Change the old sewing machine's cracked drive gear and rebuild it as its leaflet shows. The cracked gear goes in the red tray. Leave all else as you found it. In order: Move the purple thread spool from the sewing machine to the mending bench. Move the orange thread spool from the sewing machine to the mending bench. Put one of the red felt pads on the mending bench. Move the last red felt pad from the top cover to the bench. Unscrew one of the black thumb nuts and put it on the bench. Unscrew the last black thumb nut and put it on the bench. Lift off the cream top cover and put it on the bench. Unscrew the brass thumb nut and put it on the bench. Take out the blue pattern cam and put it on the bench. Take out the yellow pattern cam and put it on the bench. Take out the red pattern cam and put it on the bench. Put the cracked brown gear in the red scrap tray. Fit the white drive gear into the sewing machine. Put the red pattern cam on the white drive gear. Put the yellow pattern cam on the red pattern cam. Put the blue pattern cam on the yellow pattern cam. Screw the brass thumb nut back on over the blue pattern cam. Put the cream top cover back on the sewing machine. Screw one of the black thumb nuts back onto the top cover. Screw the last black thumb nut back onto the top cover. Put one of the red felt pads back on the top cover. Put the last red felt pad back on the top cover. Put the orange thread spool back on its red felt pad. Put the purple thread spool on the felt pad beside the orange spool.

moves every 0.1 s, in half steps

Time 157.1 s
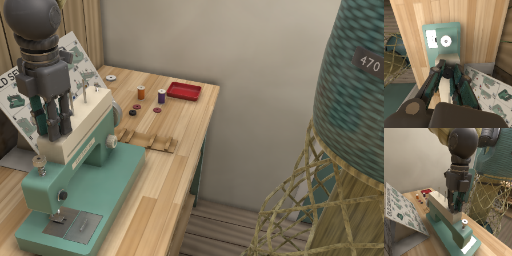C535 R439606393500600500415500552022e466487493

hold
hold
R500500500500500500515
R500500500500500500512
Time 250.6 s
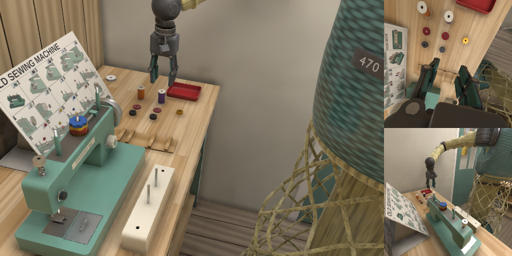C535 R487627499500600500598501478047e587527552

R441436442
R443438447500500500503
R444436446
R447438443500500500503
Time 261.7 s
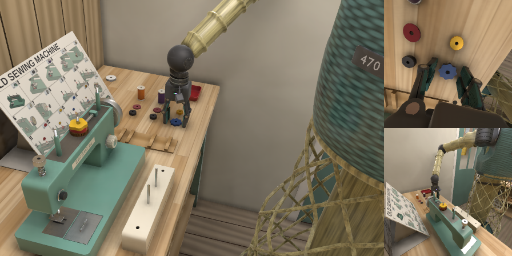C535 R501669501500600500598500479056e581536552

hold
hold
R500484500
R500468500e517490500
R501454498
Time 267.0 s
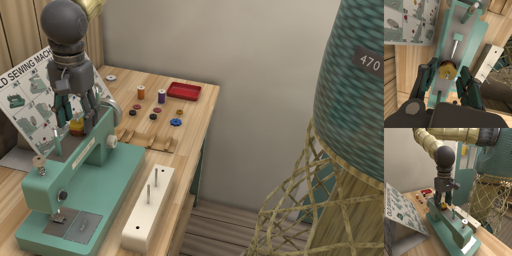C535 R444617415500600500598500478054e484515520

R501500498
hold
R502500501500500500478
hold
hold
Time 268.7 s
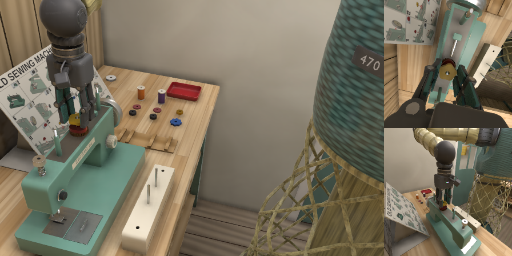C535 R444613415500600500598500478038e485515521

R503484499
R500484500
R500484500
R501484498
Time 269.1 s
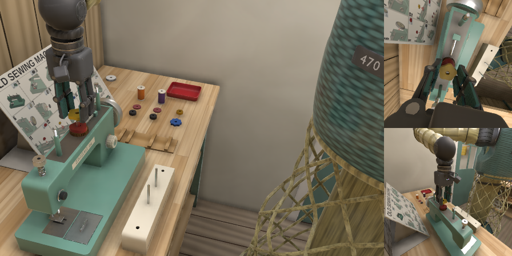C535 R444609416500600500598500478038e486514522

R499490497
hold
hold
hold
R503482499
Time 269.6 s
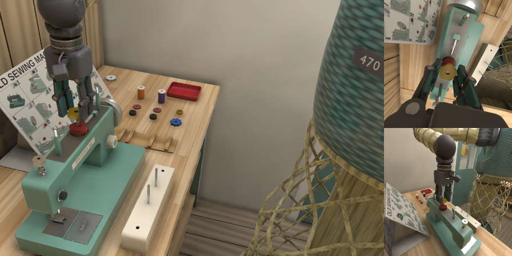C535 R443608415500600500598500478038e486514522

R502464501
R504454510
R508454524
R517470550
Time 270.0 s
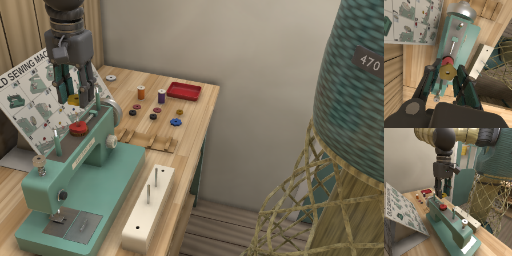C535 R444600418500600500598500478038e491513526

R526490570
R531500585
R529502591
R527502590
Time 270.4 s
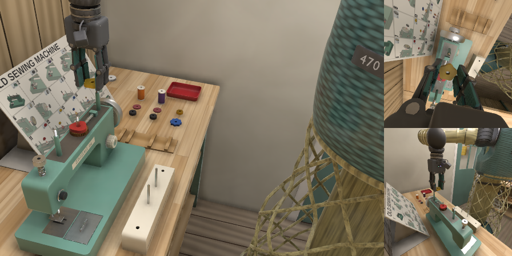C535 R450598436500600499598500478038e510519538

R526502588e597522543
R527502590
R528504593
R527512590
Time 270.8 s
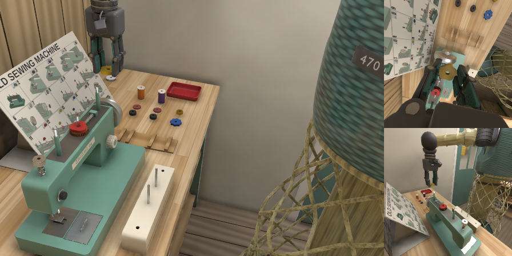C535 R455599457500600499598500478038e533525547

R524526587
R516542579
R510558573
R504570560
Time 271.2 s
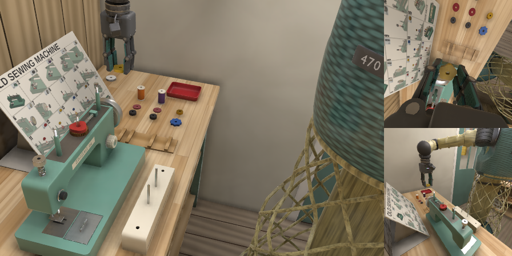C535 R459608475500600500598500478038e549527551

R502576548
R500582543
R501586541e496492500
R498584538
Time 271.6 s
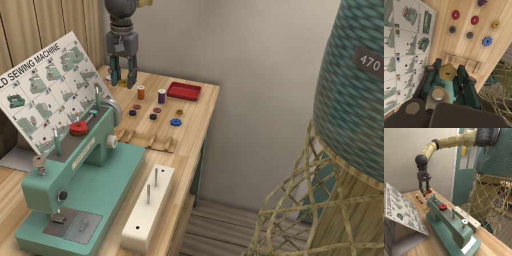C535 R459627486501600500598499478038e550527551

R497580535
R496576531
R499568523
R498558516
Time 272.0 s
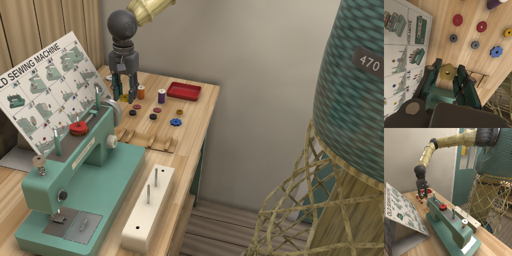C535 R458644493501600500598499478038e545526551

R500554511
R500550504
R503548503
R503548499
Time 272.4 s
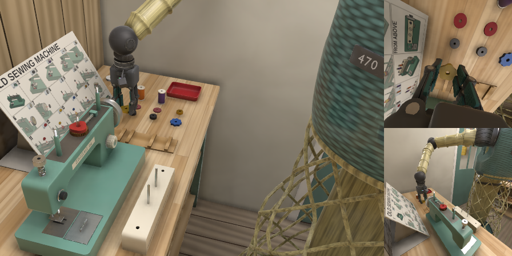C535 R458657495500600500598500478038e538526549

R503546499
R501538496
R500526496
R500512496
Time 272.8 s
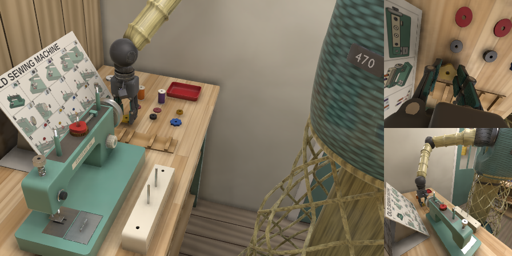C535 R458666495500600500598500478038e530525546

hold
hold
hold
hold
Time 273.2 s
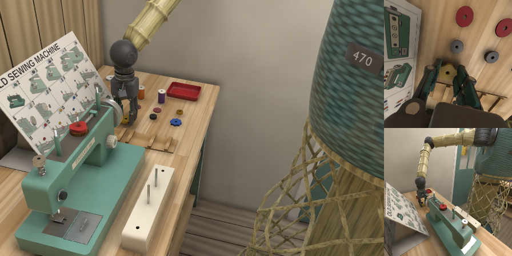C535 R458666495500600500598500478038e530525546

hold
R505500493
R505500493
hold
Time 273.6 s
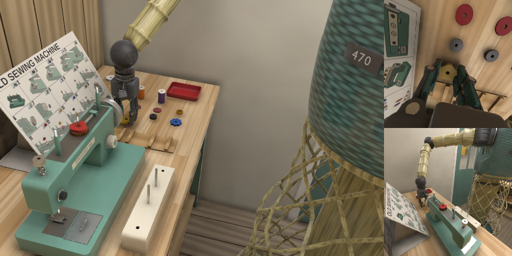C535 R458666495500600500598500478038e530525546

hold
R501504496
R503508497
R501508496
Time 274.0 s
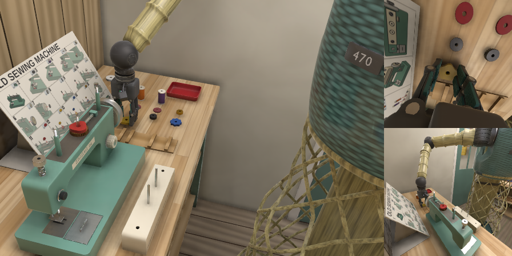C535 R458667494500600500598500478038e529525546

R501508498
R500510500500498500500
R502510501
hold
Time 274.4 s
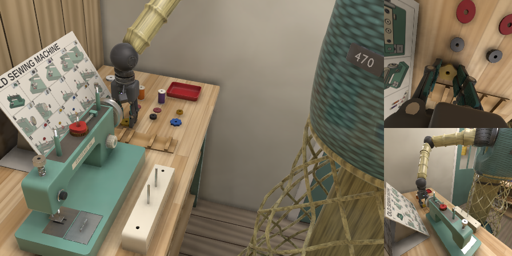C535 R458668494500600500598500479038e526525545

hold
hold
hold
hold
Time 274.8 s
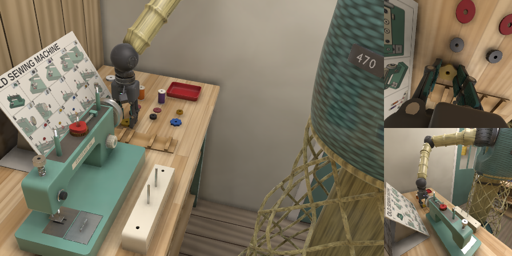C535 R458669494500600500598500479038e526525545

R499502502
R499502504
hold
hold
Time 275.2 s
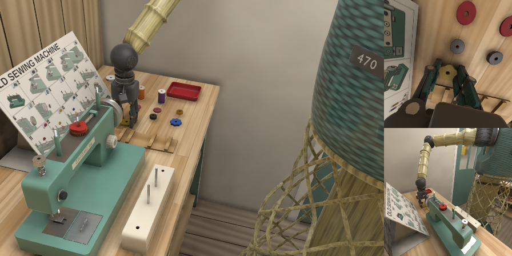C535 R458669495500600500598500479038e526525545

R501500498500500500518
hold
hold
hold
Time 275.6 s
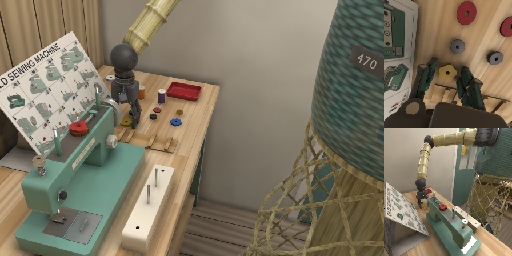C535 R458669495500600500598500479055e526525545

hold
hold
hold
hold
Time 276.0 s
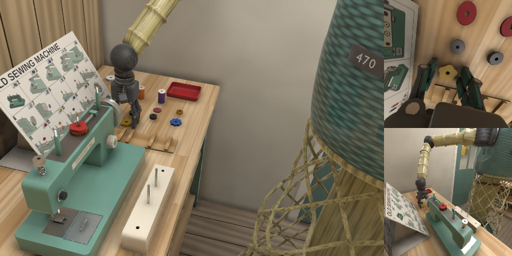C535 R458669495500600500598500479056e526525545

R501496496
R504496495
hold
hold
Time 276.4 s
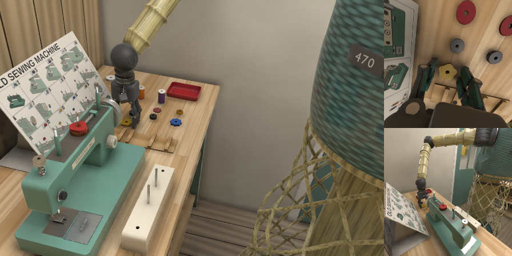C535 R458669495500600500598500479056e526525545

R501484498
R503466499
R505452498
R503444497
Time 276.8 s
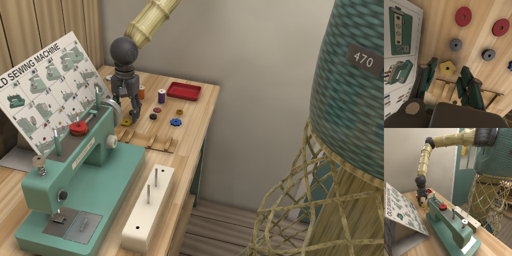C535 R458662495500600500598500479056e534526548

R500440494
R501438492
R503438488
R502436484
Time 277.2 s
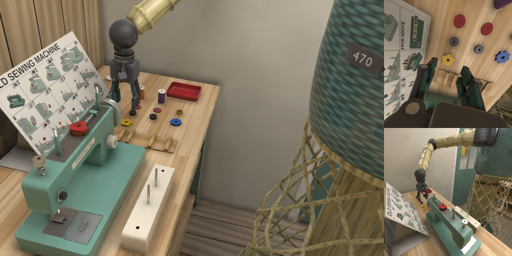C535 R458648494500600500598500479056e544527550

R501430477
R501426470
R503420465
R505416461
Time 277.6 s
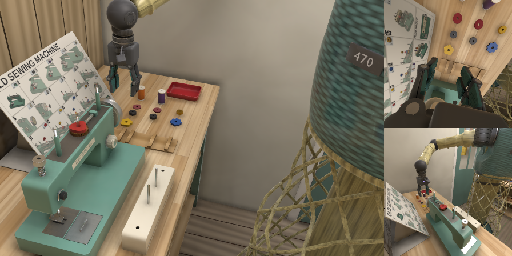C535 R459631488500600500598500479056e550527551

R504414457
R502416456
R500420451
R498426445
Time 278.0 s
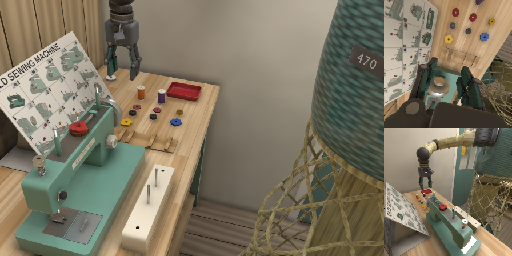C535 R460612478499600500598501479056e551527552

R493436437
R486448428
R480464419
R476480415
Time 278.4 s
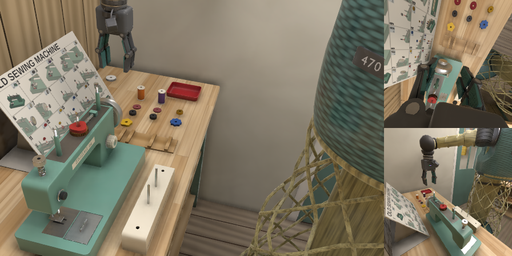C535 R458600462500600500598500479056e539526549

R476490409
R477494405
R475496404
R474496404
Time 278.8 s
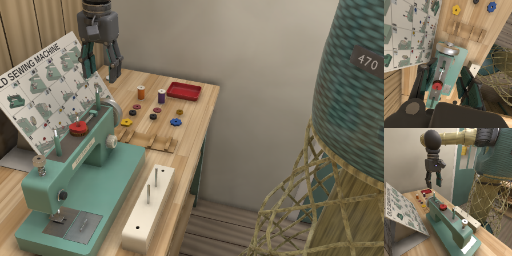C535 R452599443500600500598500479056e516521541

R475498406
R477498411
R479498423
R480502436
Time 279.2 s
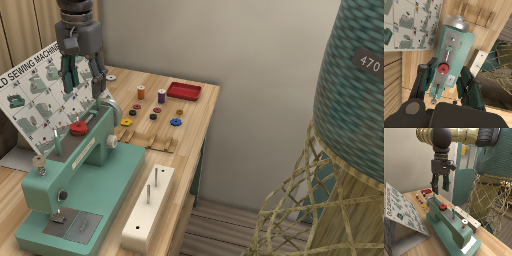C535 R447598423500600501598500479056e496515529

R485514455
R491526468
R496534483
R498538493
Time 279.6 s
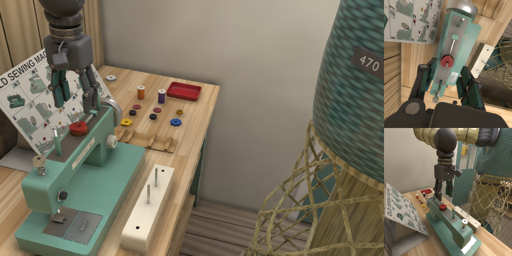C535 R444604415501600500598500479056e487513522

R501540498
R502540501
R502532501
R501522498
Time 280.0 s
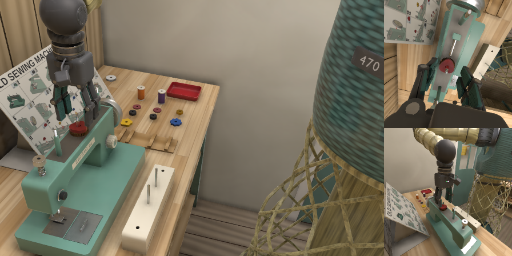C535 R444612415500600500598500479056e485514521

R501512498
hold
hold
hold
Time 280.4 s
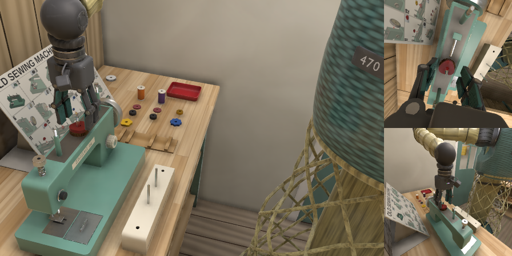C535 R444614415500600500598500479056e485514520

hold
hold
R500498500
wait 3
R501502498500486500500
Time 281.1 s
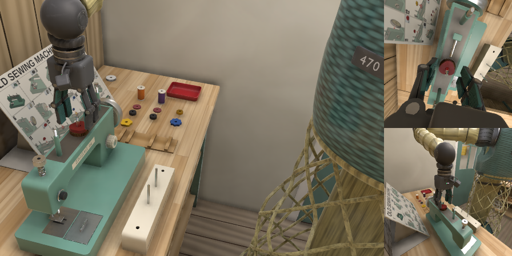C535 R444614416500600500598500479056e485514520

R500504500500472500503
R500504500500468500500
R500504500500468500500e500506500
R499504497500468500496
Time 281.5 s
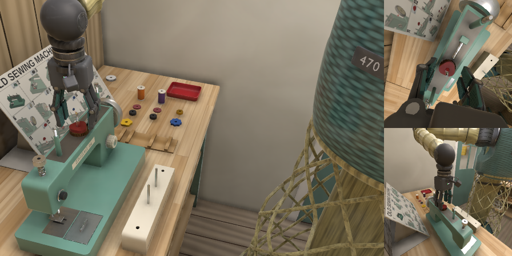C535 R444615416500600500600500502059e485515520

R499504497500468500495
R499504497499468502500
R501504498499468502500
R501504498500474500500
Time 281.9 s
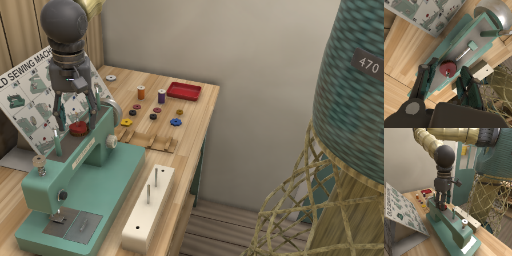C535 R443616415500600500596500527054e484515520

R499506497502484501500
R499510497502492501500
R501510498
R503506499
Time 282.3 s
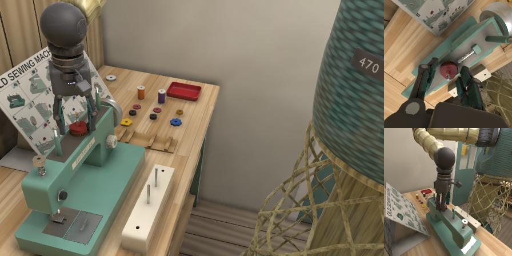C535 R443618415500600500594500534054e483515519

hold
hold
hold
R500498500500500500477
hold
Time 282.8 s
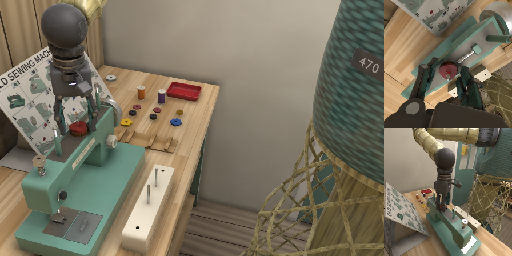C535 R443619415500600500594500534049e483515519

hold
hold
hold
hold
R499494497
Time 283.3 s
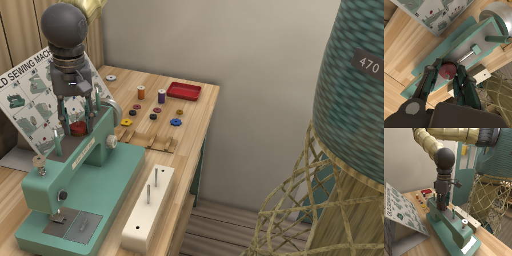C535 R443618415500600500594500534038e483515519

R499490497
R501484498
R501482498
R500482500
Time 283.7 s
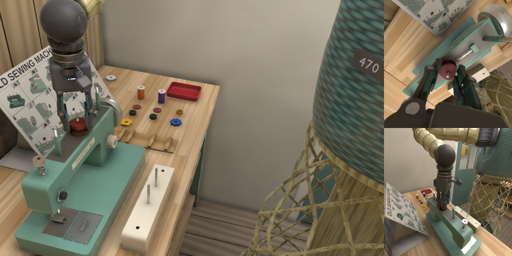C535 R443615415500600500594500534038e484514520

R498484499
R499484497
R499484497
R501482498
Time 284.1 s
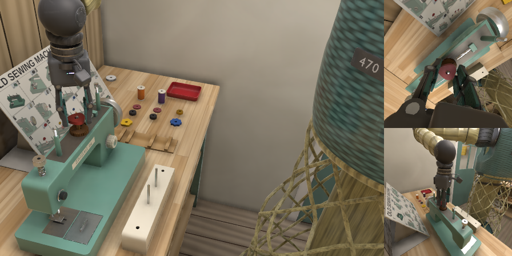C535 R443612415500600500594500534038e485514520

R502482501
R502484501
R503484499
R501490498
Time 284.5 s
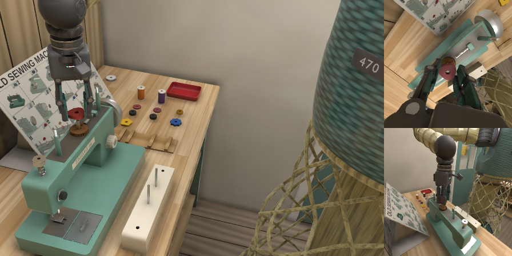C535 R443608415499600500594500534038e486513521

hold
hold
hold
R501480498
R502462501
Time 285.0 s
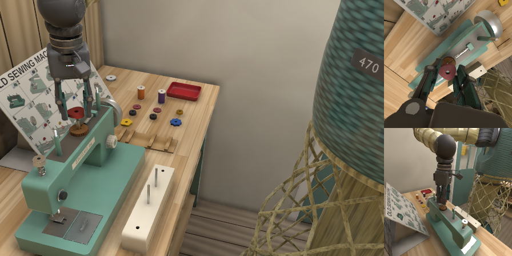C535 R443607415499600500594500534038e486513522

R506454513500502500500
R511456528500508500500
R518470552500514500500
R524490570501520498500
